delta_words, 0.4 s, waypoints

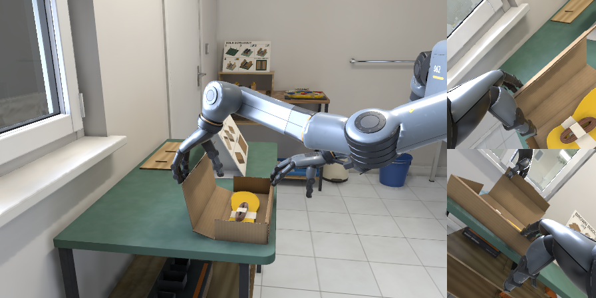R 210 437 1018, -35 93 6, -93 -35 8, 96, tips 17 -13 122, 29 103 124, 6 107 124, -18 107 121. L -61 337 881, 20 98 -3, 94 -20 -29, 86, tips 16 5 124, 28 -97 125, 6 -98 124, -17 -97 121. Base. Camera 489, 0 29 96, 100 1 0

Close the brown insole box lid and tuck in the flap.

R right 3 down 21 away 1 tipright 5 close 9t500500500i499487503m500486502r500500500 L right 38 down 2 near 9 tipnear 1 tipright 5 close 1t500500500i501500500m500500500r500500500 B500500500
